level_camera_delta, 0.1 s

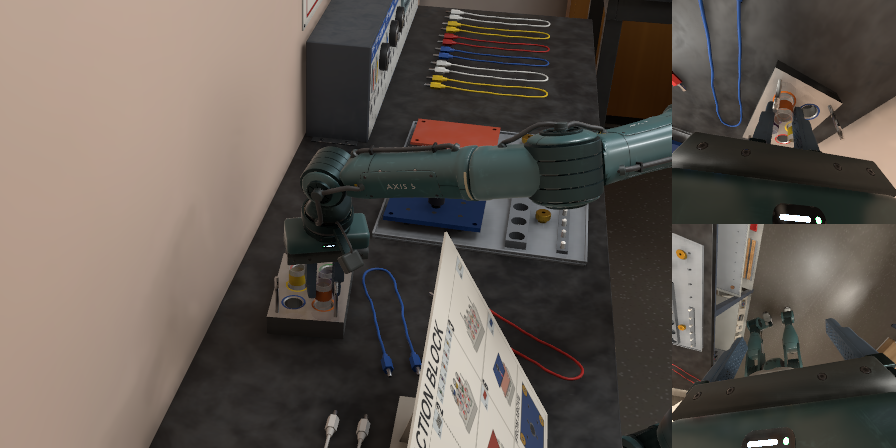R 781 562 1644, 0 100 0, 94 0 35, 110. L -4 824 1170, -3 98 21, -99 1 -16, 24. Base. Camera 889, 1 52 85, 100 -2 0

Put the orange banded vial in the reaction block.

R500500500 L500506500500500500495 B500500500
